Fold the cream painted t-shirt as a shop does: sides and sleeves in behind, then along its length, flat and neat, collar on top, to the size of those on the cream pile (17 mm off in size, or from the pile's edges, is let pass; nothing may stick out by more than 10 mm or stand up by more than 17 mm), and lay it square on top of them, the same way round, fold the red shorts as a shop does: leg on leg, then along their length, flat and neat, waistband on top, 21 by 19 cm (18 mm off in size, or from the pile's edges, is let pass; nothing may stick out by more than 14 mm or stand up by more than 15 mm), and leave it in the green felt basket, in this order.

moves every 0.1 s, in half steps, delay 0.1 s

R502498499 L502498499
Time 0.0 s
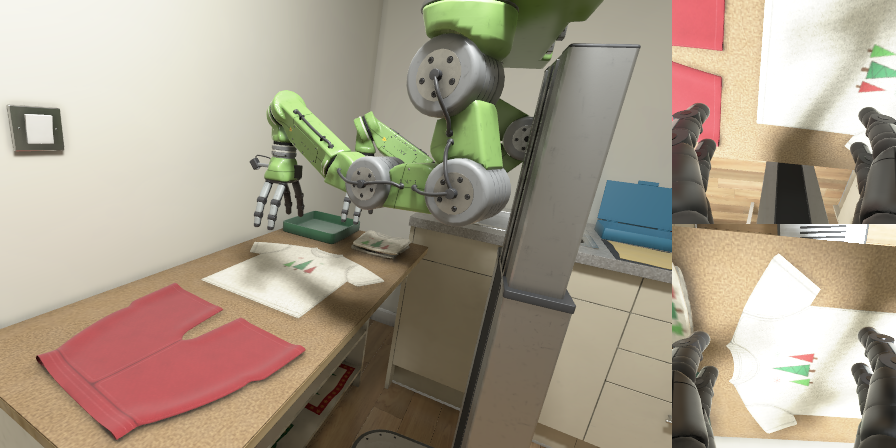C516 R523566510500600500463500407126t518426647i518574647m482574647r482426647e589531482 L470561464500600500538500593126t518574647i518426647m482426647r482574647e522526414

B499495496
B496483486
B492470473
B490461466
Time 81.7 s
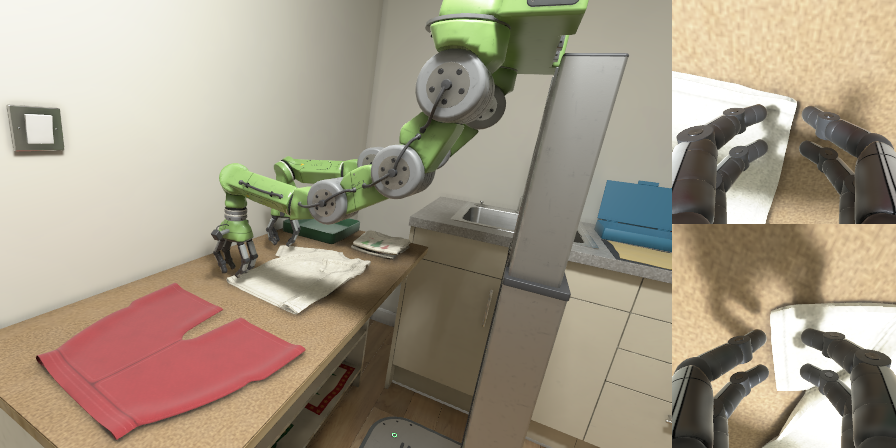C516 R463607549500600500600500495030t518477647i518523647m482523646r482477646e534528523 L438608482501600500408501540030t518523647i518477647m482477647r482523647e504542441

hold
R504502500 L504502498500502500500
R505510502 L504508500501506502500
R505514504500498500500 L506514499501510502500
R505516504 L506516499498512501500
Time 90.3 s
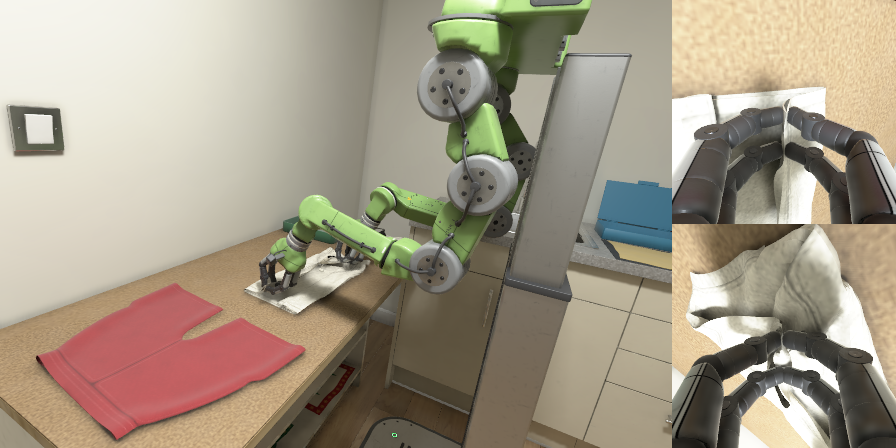C516 R517607520460589522540538417000t518492644i518506642m482504642r482495643e618557496 L467609464459588522426453548000t518508643i518494642m482493643r482508643e557562408

R506502494499500498500t501528482i500464474m500466475 L511500494t500474484
R507502496t501521488i500473483m500475484r500527483 L507500496t500481490i500526485m500529483r500471483
R505500497t501505497i500492497m500495498r500507497 L505500497t500496499i500506498m500508497r500491497
R507498496t501491502i500511504m500513504r500488504 L507498496t500509503i500489504m500490503r500509503
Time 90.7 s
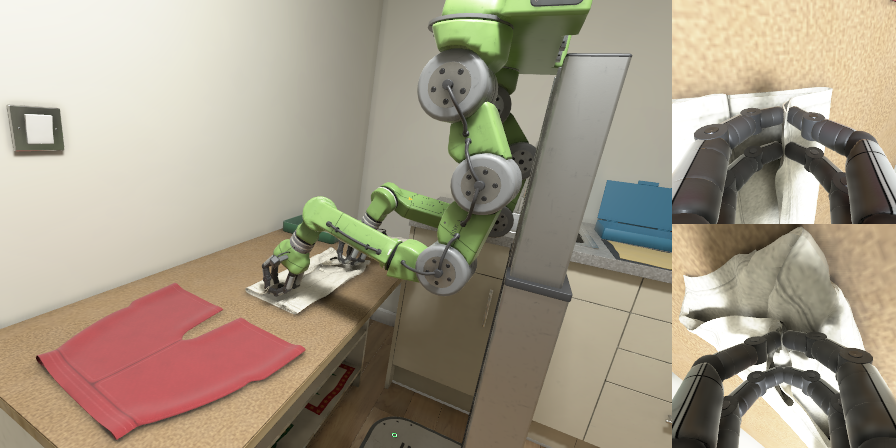C516 R518608518461590521540537416000t518491644i518506643m482504642r482495643e619557497 L469609463459588522426453548000t518508644i518494642m482493643r482508644e559561407

R507496496t501492502m500512504r500490503 L507498496t500509503i500488504m500489503r500510503
R509496495t500486502i500518504m500515503r500485503 L509496495t500516503i500481504m500482503r500517503
R509496495m500511501r500489501 L509496495t500510501i500489502m500489502r500511501
R507496496t500494501i500507501m500508501 L509494495t500505500r500506500
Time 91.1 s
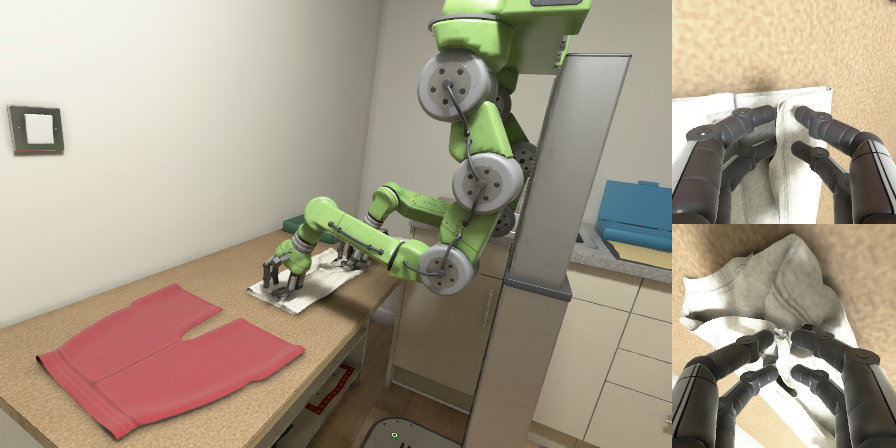C516 R520607518461590521540537416023t518480647i518519647m482517646r482483646e621556497 L471609462459588522426453548025t518521647i518480647m482480646r482520647e560561406

R505496497t500499500i500502500 Li500499500m500499500
L504498498
hold
hold
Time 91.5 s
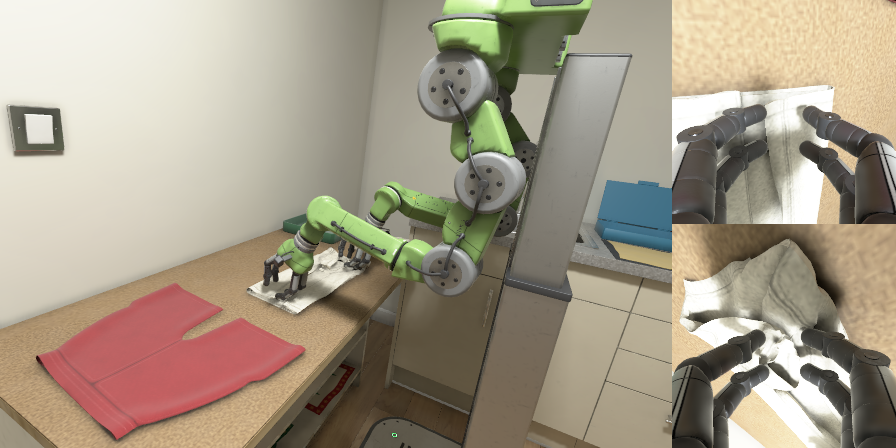C516 R521607517461590521540537416030t518477647i518523647m482523647r482477646e621556497 L472608462459588522426453548031t518523647i518477647m482477647r482523647e561561405

hold
hold
hold
R500500500
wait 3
L502498499
R502496499499500498500 L502496499
R504492498 L502490499
R505488497499498498500 L504488498501500497500
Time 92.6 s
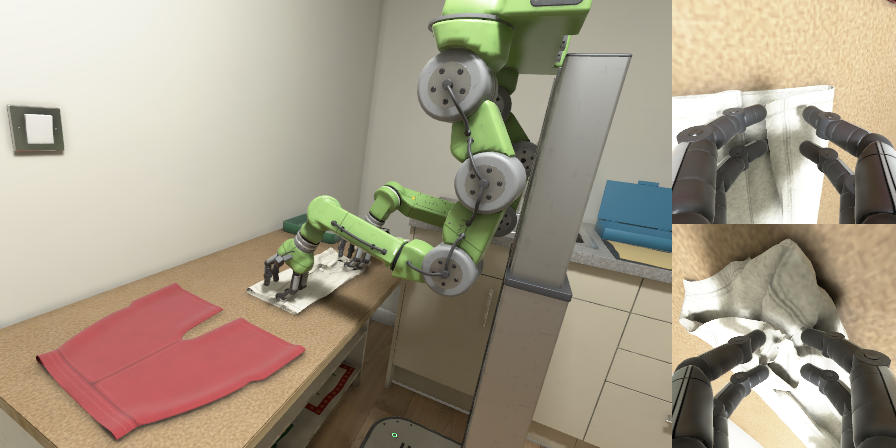C516 R521606517462590520541536416030t518477647i518523647m482523647r482477646e621556497 L472607462459588522426453548031t518523647i518477647m482477647r482523647e561561405

R506486494500496496500 L505484497500498496500
R508482493499496494500 L506480494500496496500
R506478494499494494500 L506478494500494496500
R504476495501492493500 L507478492501494493500
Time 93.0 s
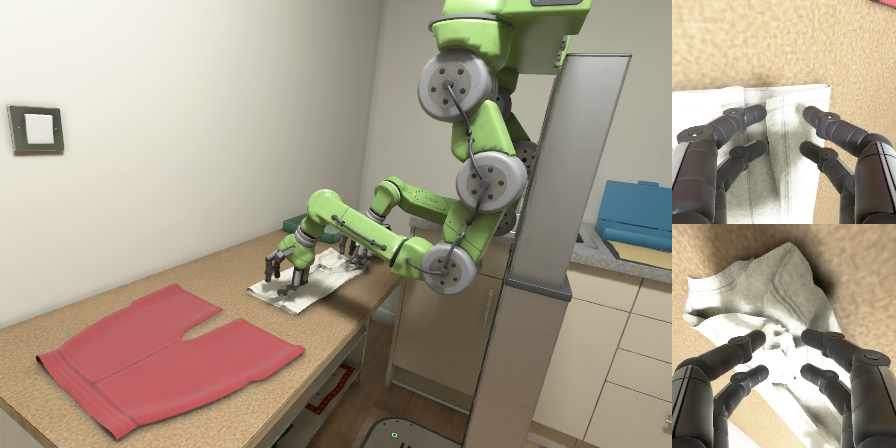C516 R522603516464592519545534417030t518477647i518523647m482523647r482477646e620555497 L473604461461590521423456546031t518523647i518477647m482477647r482523647e561560405

R501476497501490493500 L507478492500492491500
R498476496501488493500 L509478491499490489500
R496474497501486490500 L507478487499486489500
R496472497503480489500 L506480481501484488500
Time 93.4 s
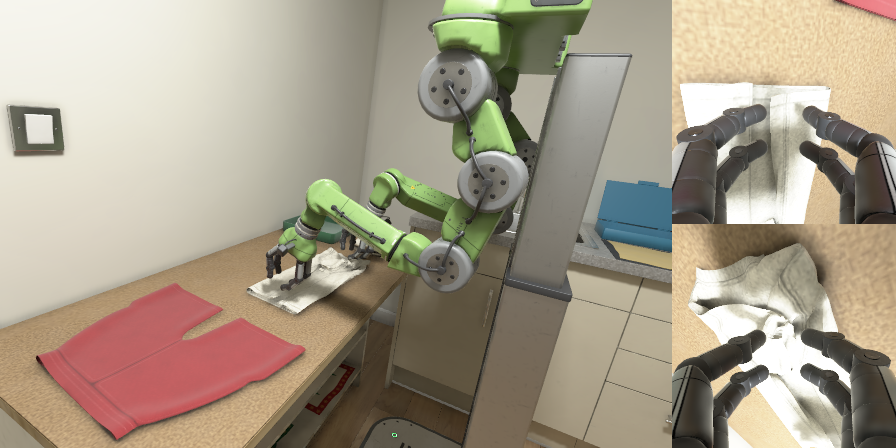C516 R522598515468593517553532422030t518477647i518523647m482523647r482477646e617554497 L475599459466592518417461541031t518523647i518477647m482477647r482523647e559560407

R494472497503474489500 L503478476501478486500
R491470496505470488500 L502478470500474484500
R488470495507468487500 L503478467499470482500
R488470495507466487500 L502480465501468481500
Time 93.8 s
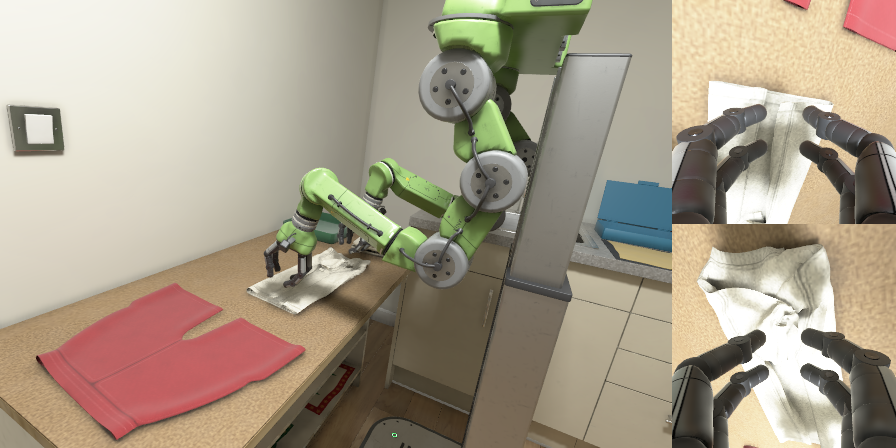C516 R520592515473595514570530436030t518477647i518523647m482523647r482477646e611553498 L475595453473595514408470525031t518523647i518477647m482477647r482523647e557558409

R489474497506468490500 L501484468502470483500
R490478499504472491500 L500486470501476486500
R495486498503480494500 L502490478499482489500
R496490497503488496500 L502494487499488494500
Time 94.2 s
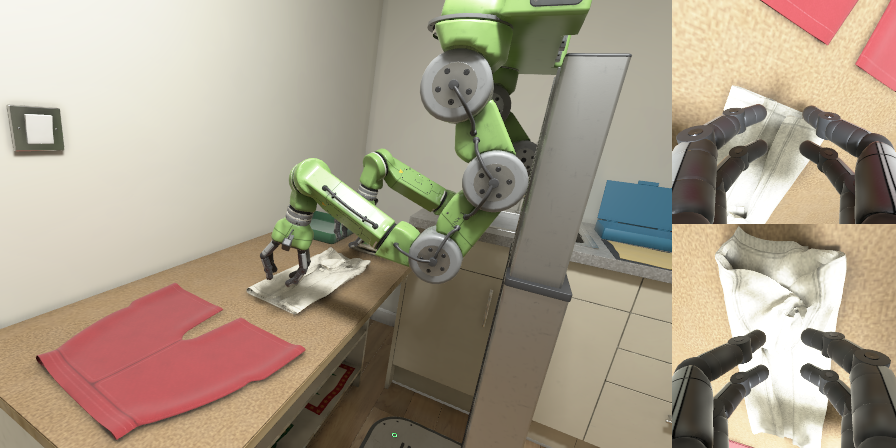C516 R518588514477596512584526452030t518477647i518523647m482523647r482477646e605551498 L475592447481598511402480507031t518523647i518477647m482477647r482523647e554557411

L502498495
hold
L502498499
hold
Rt500497500i500503500m500502500r500497500 Lt500502500i500498500m500498500r500502500
R499498498499498498500 L502500499500498500500
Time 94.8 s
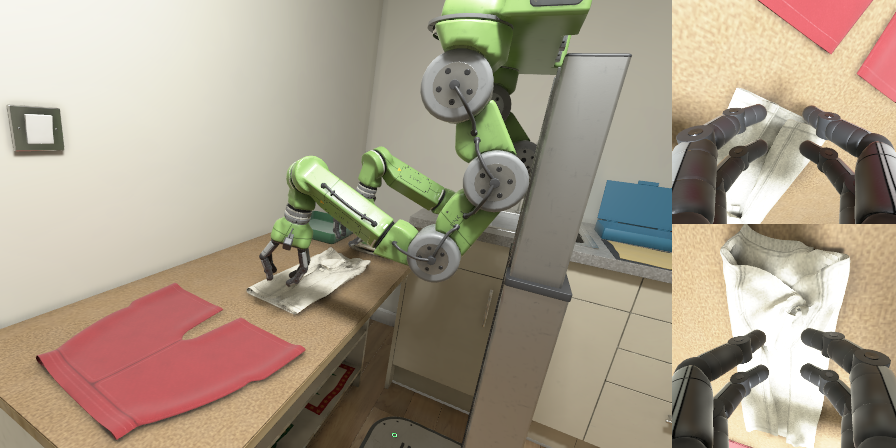C516 R518587514477597512585526454031t518477647i518523647m482523647r482477646e605550498 L475592446482598510402481505031t518524647i518476647m482477647r482523647e554557411

R494498497501494497500t500498500 L502500499499496498500m500498500
R486498491501488497500 L503502501501492497500
R480500488502482495500 L504504500501488497500
R471500484501478493500 L504504500502484495500
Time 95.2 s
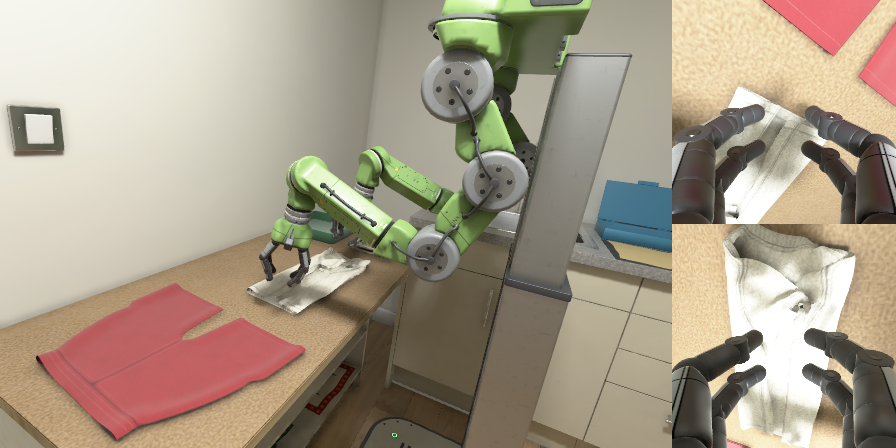C516 R515587513479597511589524461035t518475647i518526647m482525647r482474646e601550499 L476593446482598509402482500034t518525647i518475647m482475647r482525647e553557411

R465500478502472492500 L506506499501478493500
R460500476504468491500 L507508501501476493500
R459500474504466491500 L507508501501474493500
R456502474501464490500 L507508501501474493500
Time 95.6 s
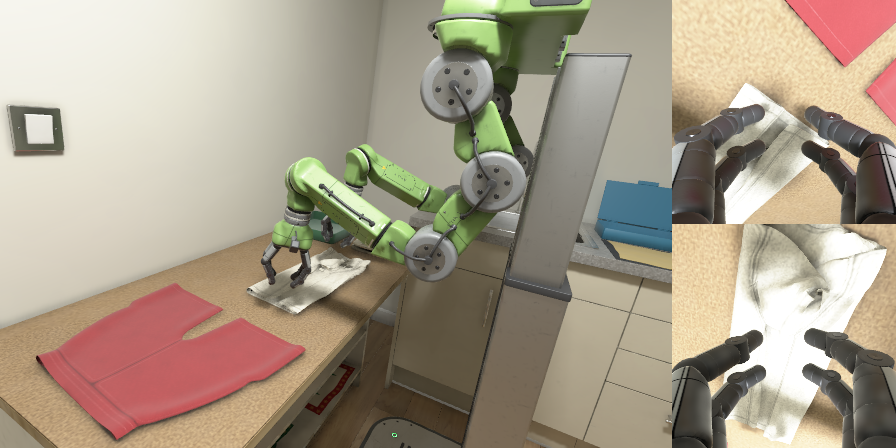C516 R507588508484598509597518481035t518475647i518526647m482525647r482474646e591548499 L477594446486599507402487483034t518525647i518475647m482475647r482525647e552557411

R458502473501464490500 L507508501501474493500
R458502473501464493500 L508510502501474493500
R459502474502464495500 L508510502501474493500
R459502474501464493500 L507508501502474495500
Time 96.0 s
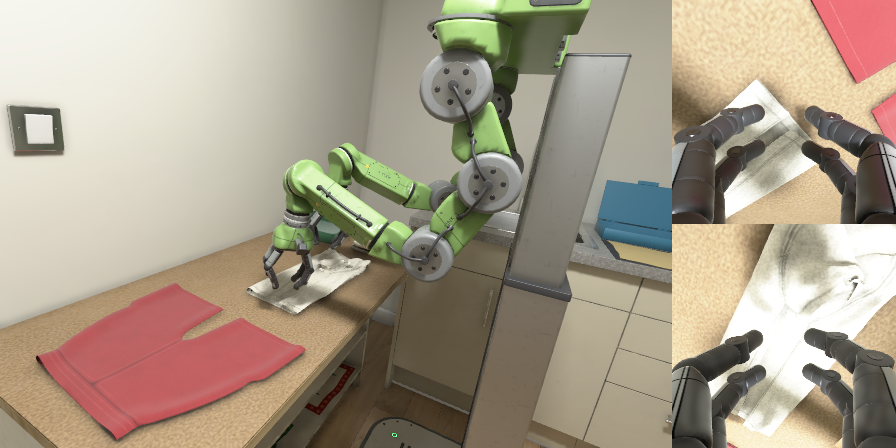C516 R499588503488599507599512504035t518475647i518526647m482525647r482474646e582546499 L478596447489599506406492467034t518525647i518475647m482475647r482525647e551558412

R461504473501464493500 L507508501500474496500
R461504473500466496500 L507510501500476496500
R462506473500466496500 L505510502500476496500
R463506474500466496500 L506510503500476496500
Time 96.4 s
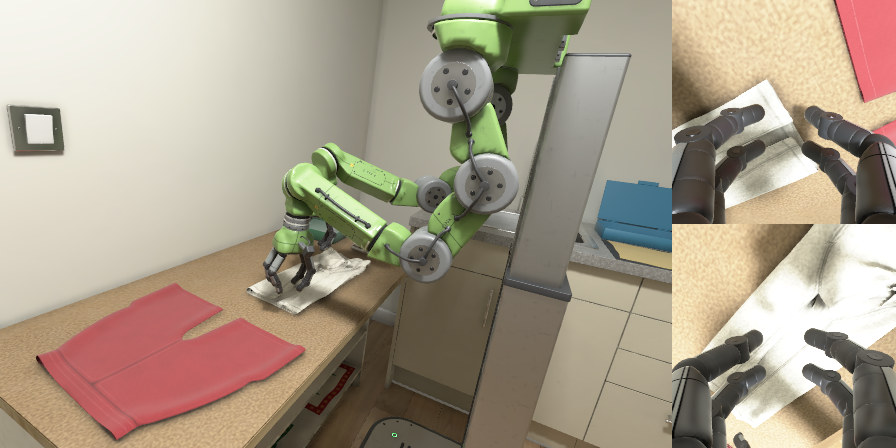C516 R489590497492600505595506532035t518475647i518526647m482525647r482474646e570543498 L479599447492600504414495449034t518525647i518475647m482475647r482525647e551558412

R463506474500466496500 L508510502499476494500
R463510474498466496500 L508512502499476494500
R463510474498466496500 L506512503500476496500
R466514475498466496500 L506512503498478496500
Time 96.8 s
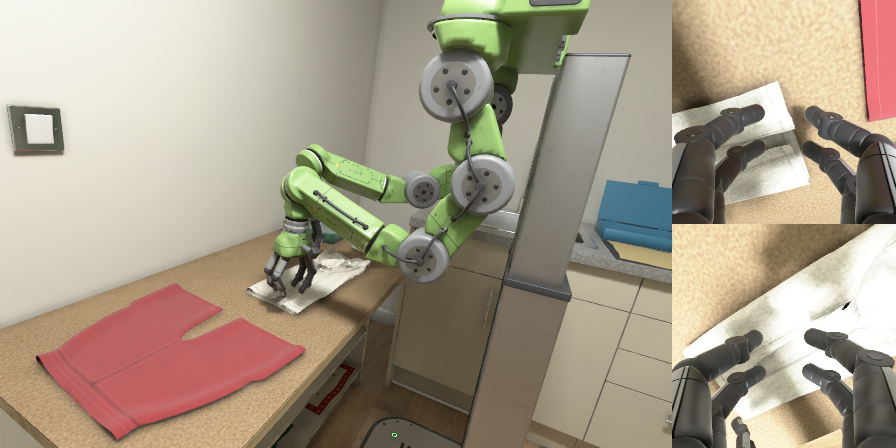C516 R481592491495600503584502554035t518475647i518526647m482525647r482474646e561540496 L480601447496600502424498435034t518525647i518475647m482475647r482525647e550559413

R464514476500466496500 L505512502498478496500
R466516475498468496500 L505512502498478496500
R466516475499468498500 L506512503501478497500
R469518476499470498500 L506510503501480497500
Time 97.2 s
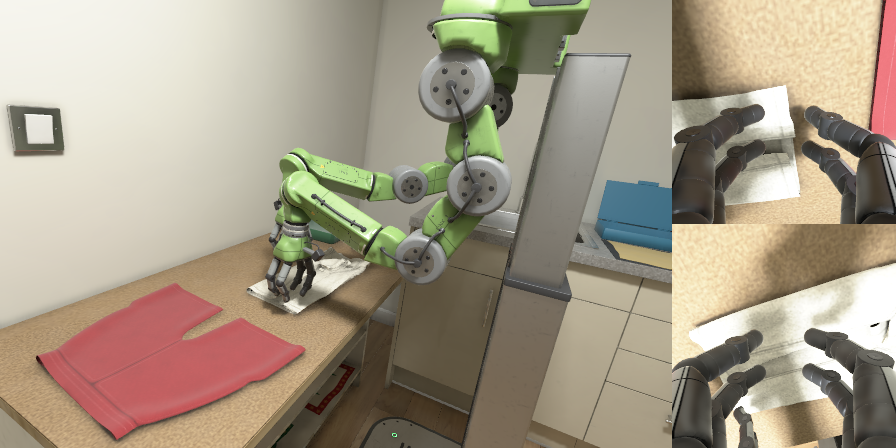C516 R474596486499600501569500572035t518475647i518526647m482525647r482474646e551537494 L481604448498600501436499423034t518525647i518475647m482475647r482525647e549560413

R472514478497472499500 L506510503499482498500
R479512482497478499500 L505510502498484496500
R483510486497482499500 L504506503499488498500
R489506492498488501500 L503502501500492500500
